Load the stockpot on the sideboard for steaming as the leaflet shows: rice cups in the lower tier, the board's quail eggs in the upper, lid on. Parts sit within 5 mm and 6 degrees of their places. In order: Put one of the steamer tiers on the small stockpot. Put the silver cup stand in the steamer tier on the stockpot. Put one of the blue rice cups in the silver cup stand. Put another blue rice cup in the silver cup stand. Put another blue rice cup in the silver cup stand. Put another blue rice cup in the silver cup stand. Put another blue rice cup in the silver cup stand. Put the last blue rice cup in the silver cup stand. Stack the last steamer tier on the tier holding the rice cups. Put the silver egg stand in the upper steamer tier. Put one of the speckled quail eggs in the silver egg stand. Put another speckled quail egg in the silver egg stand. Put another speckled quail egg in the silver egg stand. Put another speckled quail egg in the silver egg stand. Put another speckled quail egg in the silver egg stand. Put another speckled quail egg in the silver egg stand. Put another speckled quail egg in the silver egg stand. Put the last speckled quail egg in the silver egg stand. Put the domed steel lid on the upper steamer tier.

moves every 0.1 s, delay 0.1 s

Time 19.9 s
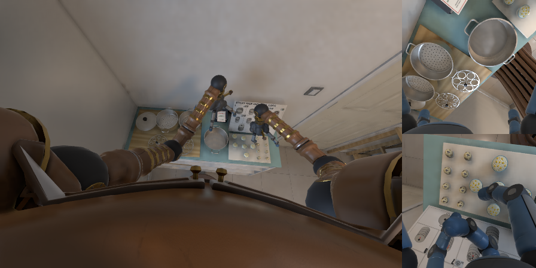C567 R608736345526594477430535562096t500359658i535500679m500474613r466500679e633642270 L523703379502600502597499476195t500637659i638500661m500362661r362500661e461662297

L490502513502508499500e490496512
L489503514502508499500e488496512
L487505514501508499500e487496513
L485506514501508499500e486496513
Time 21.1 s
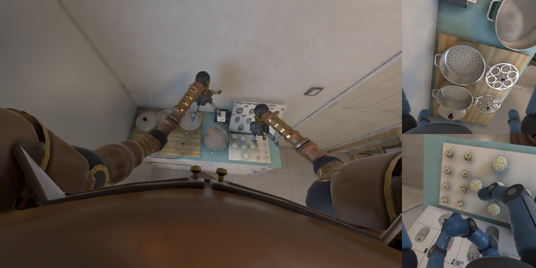C567 R608736345526594477430535562096t500359658i535500679m500474613r466500679e633642270 L502713396503600504581500441195t500637659i638500661m500362661r362500661e440658308

L474511506500506500500e482496506
L474512504499506501500e483495506
L475512502499505501500e483495506
L476512502499505501500e484496504
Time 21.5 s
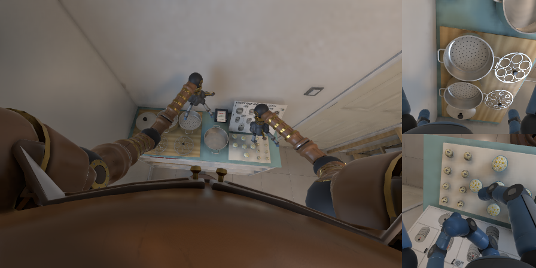C567 R608736345526594477430535562096t500359658i535500679m500474613r466500679e633642270 L491719399502600503574501433195t500637659i638500661m500362661r362500661e432657309

L476511501499505501500e486496504
L478510500499504501500e487496503
L480509499499503500500e488496503
L483508498499503500500e489497503
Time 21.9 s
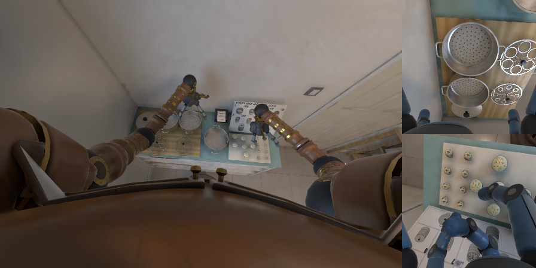C567 R608736345526594477430535562096t500359658i535500679m500474613r466500679e633642270 L482724400501600501570501428195t500637659i638500661m500362661r362500661e426656309

L485506499e492497503
L488505499499501501500e494497503
L490503498499501501500e496497504
L494502498500501500500e497498503
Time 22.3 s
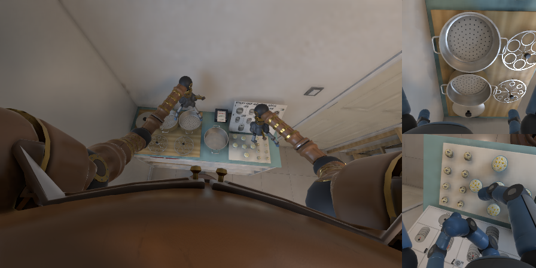C567 R608736345526594477430535562096t500359658i535500679m500474613r466500679e634642270 L476727399500600500567500426195t500637659i638500661m500362661r362500661e423656309

hold
hold
hold
hold
hold
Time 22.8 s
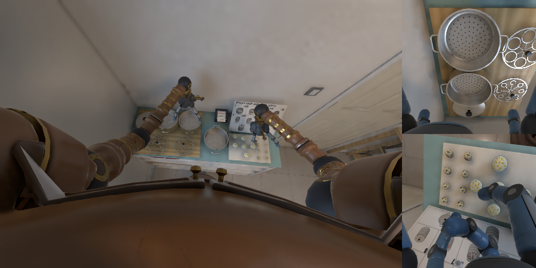C567 R608736345526594477430535562096t500359658i535500679m500474613r466500679e634642270 L475727399500600500567500426195t500637659i638500661m500362661r362500661e422656308

L498499498
hold
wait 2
Le496495507
Le489490512
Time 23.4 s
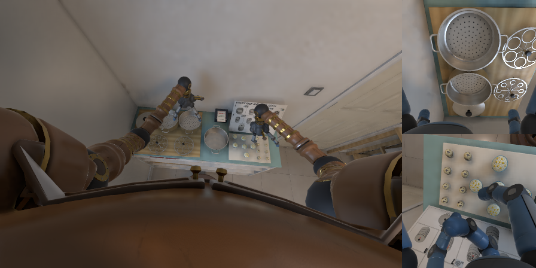C567 R608736345526594477430535562096t500359658i535500679m500474613r466500679e634642270 L475727399500600500567500426195t500637659i638500661m500362661r362500661e421656309

Le485487515
Le484485516
Le484484517
Le484483518
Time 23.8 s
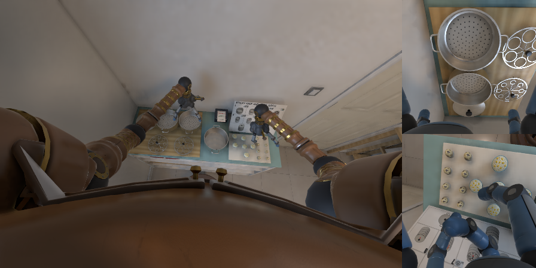C567 R608737345526594477430535562096t500359658i535500679m500474613r466500679e633642270 L475727399499600501567501426195t500637659i638500661m500362661r362500661e414650314

Le485482518
R499499499 L499498499e486480519
Le487479519
Le488478519
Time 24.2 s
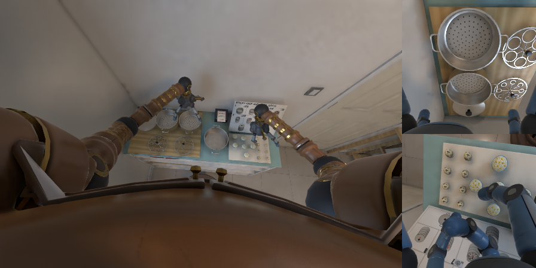C567 R608736345526594477430535562096t500359658i535500679m500474613r466500679e634642270 L475727399499600501567501426195t500637659i638500661m500362661r362500661e407643321

Le490478519
Le491477519
hold
L499499499e500493507
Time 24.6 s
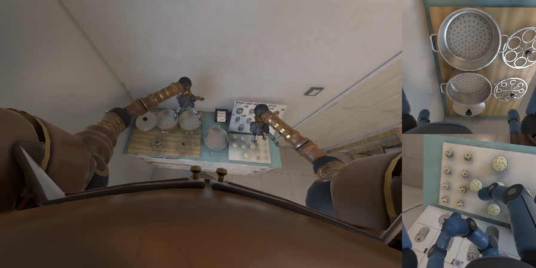C567 R608737345526594477430535562096t500359658i535500679m500474613r466500679e634642270 L475727399499600501567501426195t500637659i638500661m500362661r362500661e403636326

hold
hold
hold
hold
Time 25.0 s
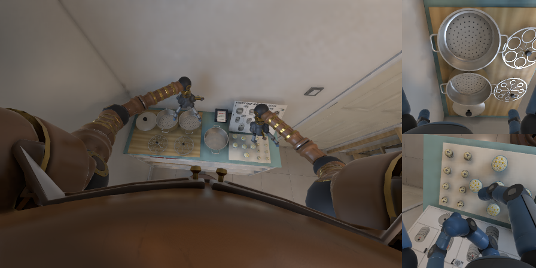C567 R608736345526594477430535562096t500359658i535500679m500474613r466500679e634642270 L475727399500600500567500426195t500637659i638500661m500362661r362500661e402634327

R499504499e499504503 L499504499e503504502
R499511499e499512503 L499511499e503511502
R499518499e499519503 L499518498e503518502
R500523499e498522503 L499523499e504521502
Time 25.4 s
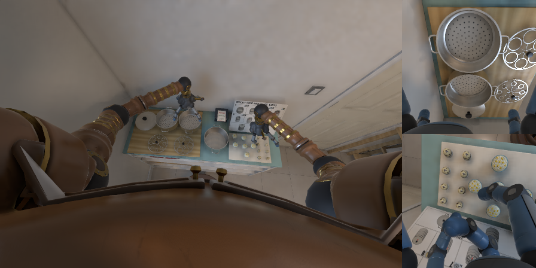C567 R608737345526594477430535563096t500359658i535500679m500474613r466500679e633642270 L475728399500600500567500426195t500637659i638500661m500362661r362500661e402634327

R499526499e497522504 L499526499e505522501
R499522499e498521504 L500523499e505521502
R499518499e499520503 L499518498e503520502
R500518499e499520503 L499518498e503519502
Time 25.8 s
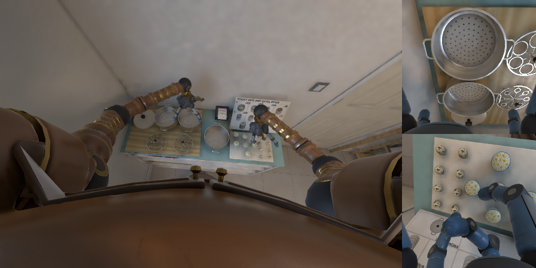C567 R608738345526594477430535562096t500359658i535500679m500474613r466500679e633642270 L475729399500600500567500426195t500637659i638500661m500362661r362500661e402634327

R500518498e499520503 L499518499e503519502
R499519499e499520503 L499519499e504519503
R499518499e499520503 L499518499e503519503
R499517499e500520503 L499517499e502519503
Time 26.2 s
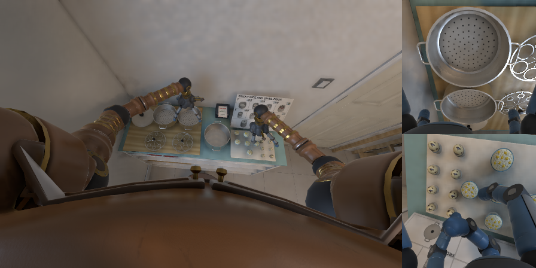C567 R608738345526594477430535562096t500359658i535500679m500474613r466500679e633642270 L475729399500600500567500426195t500637659i638500661m500362661r362500661e403634327

R499512499e501518503 L499512499e501517503
R499505499 L499505499
R500500499
hold
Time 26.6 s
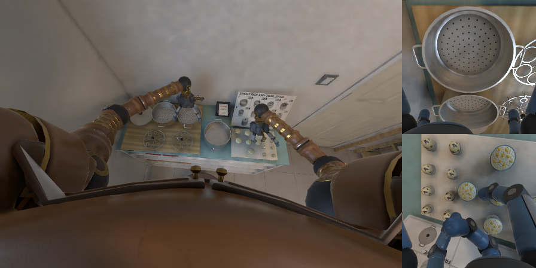C567 R608736345526594477430535562096t500359658i535500679m500474613r466500679e634642270 L475727399500600500567500426195t500637659i638500661m500362661r362500661e402634327

hold
hold
L500509499t500497502i497500501m500503501r503500501
L499519499499501500500t500492508i491500505m500509505r509500505
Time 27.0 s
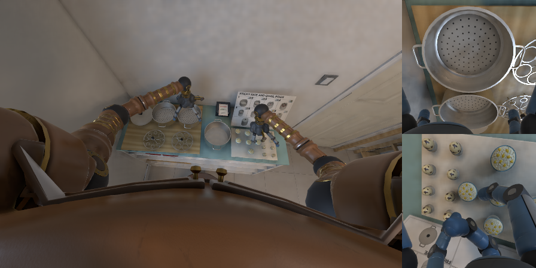C567 R608737345526594477430535562096t500359658i535500679m500474613r466500679e634642270 L475729399500600500567500426195t500636659i638500662m500362662r362500662e403634327

L499527499t500488511i487500508m500513508r513500508
L499529500t500497503i499500500m500501500r501500500
L500525499t500498500i494500503m500506503r506500503e511505500
L499516499t500498501i495500503m500505503r505500503
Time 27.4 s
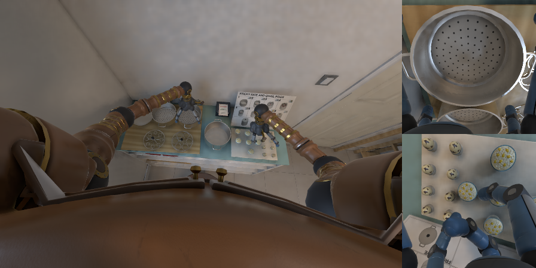C567 R608737345526594477430535562096t500359658i535500679m500474613r466500679e634642270 L475740399500600499566499425195t500628667i630500666m500370666r370500666e407637326

L499507499t500497501i499500500m500501500r501500500
Lt500491505i492500503m500508503r508500503
Lt500486507i485500506m500515506r515500506
L499499498t500487507i483500507m500517507r517500507
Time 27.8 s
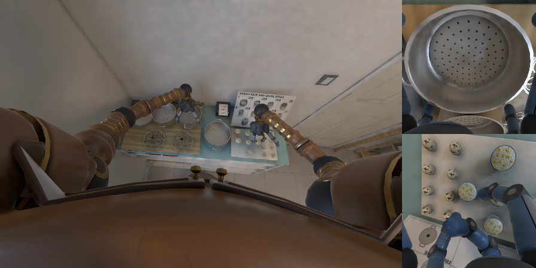C567 R608736345526594477430535562096t500359658i535500679m500474613r466500679e634642270 L475742399500600499566499425195t500620671i621500670m500379670r379500670e408638327

hold
Lt500507498i508500498m500492498r492500498
Lt500507499i506500501m500494501r494500501
Lt500503500i500500504m500500504r500500504
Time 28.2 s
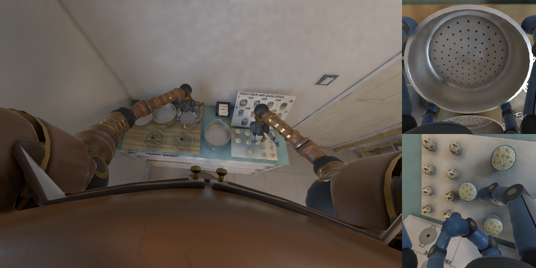C567 R608736345526594477430535562096t500359658i535500679m500474613r466500679e634642270 L475742399500600499566500425195t500619673i618500673m500382673r382500673e408638326

Lt500495504i499500502m500501502r501500502
Lt500490505i494500503m500506503r506500503
Li493500502m500507502r507500502
Lt500496502i494500503m500506503r506500503
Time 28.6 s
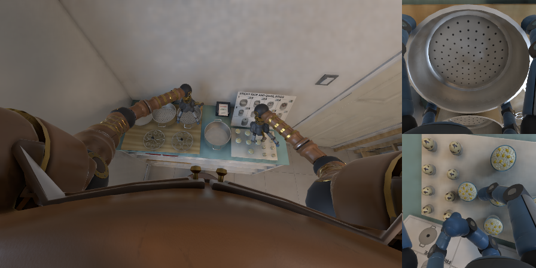C567 R608736345526594477430535562096t500359658i535500679m500474613r466500679e634642270 L475742399500600499566500425195t500611678i613500677m500387677r387500677e408638326

hold
Li497500501m500503501r504500501
Lt500498501i501500500m500499500
Lr501500500
Lt500500499i497500501m500503501r502500501
Lt500495501i488500503m500512503r510500503
Lt500490503i480500505m500520505r519500505
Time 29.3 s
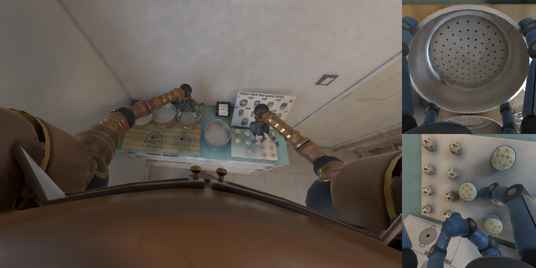C567 R608736345526594477430535562096t500359658i535500679m500474613r466500679e634642270 L475742399500600499566500425195t500609678i610500678m500391679r392500679e408638326

L500493499t500486505i477500506m500522506r524500506
L501482498t500487504
L503469496
L507457492r522500505e489489505
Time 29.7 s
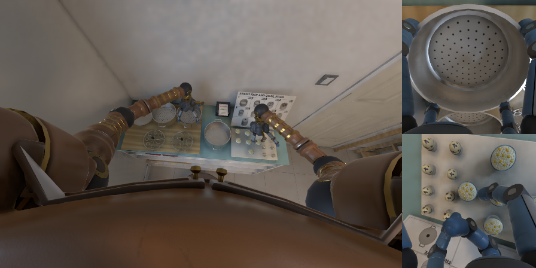C567 R608736345526594477430535562096t500359658i535500679m500474613r466500679e634642270 L476736398500600500566500425195t500608679i608500679m500393679r393500679e405637326

L515454487e492488507
L523458480e499492507
L530467475e505497506
L535475471500501500500e511500506
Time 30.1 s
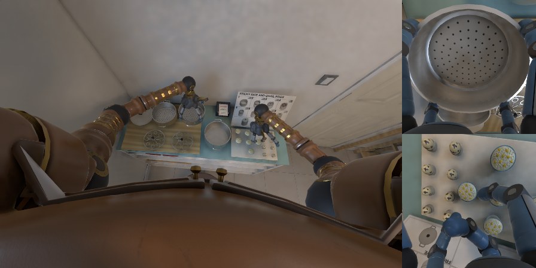C567 R608736345526594477430535562096t500359658i535500679m500474613r466500679e634642270 L484720392500600500566500425195t500608679i608500679m500392679r393500679e403634327

L538483468e516503505
L539489466e521505504
L540493466499501500500e524506503
L540497466e526507503
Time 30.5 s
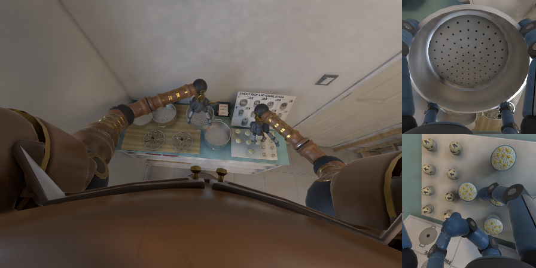C567 R608737345526594477430535562096t500359658i535500679m500474613r466500679e633642270 L503713377500600500566500424195t500608679i608500679m500392679r393500679e410636329

L539499466m499520505r522501505e526508502
L539500466e527508502
L539500466500501499500e529507501
L539501467e530506500
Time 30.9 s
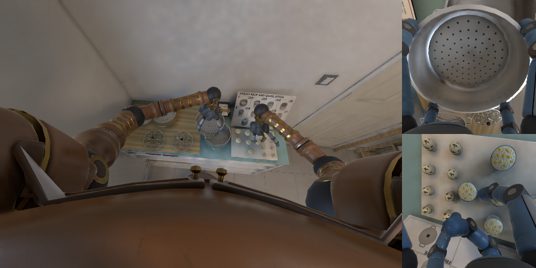C567 R608736345526594477430535562096t500359658i535500679m500474613r466500679e633642270 L520713363500600500565500424195t500608679i608500679m500393679r393501679e422640329

L533503472e527505500
L522506479
L511505488500501499500
L503501495
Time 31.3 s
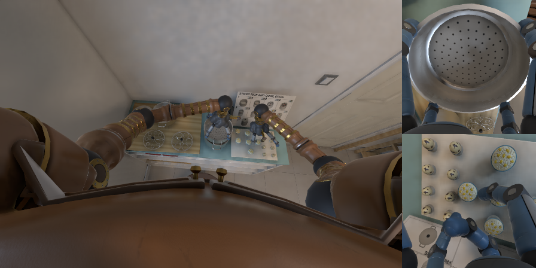C567 R608737345526594477430535562096t500359658i535500679m500474613r466500679e633642270 L531716354500600500564500424195t500608679i608500679m500393679r393501679e430642329

Lt499487504i479501506
hold
hold
L500504498
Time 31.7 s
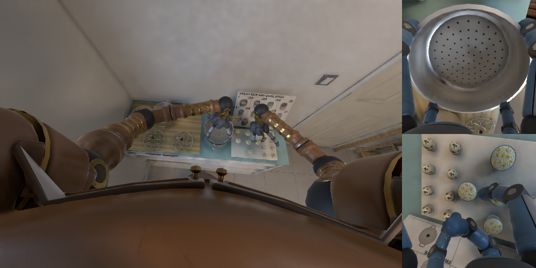C567 R608736345526594477430535562096t500359658i535500679m500474613r466500679e633642270 L532716354500600500564500423195t500608679i608500679m500393679r393501679e430642328

L500509498
L500509498
L499507499
L498506499
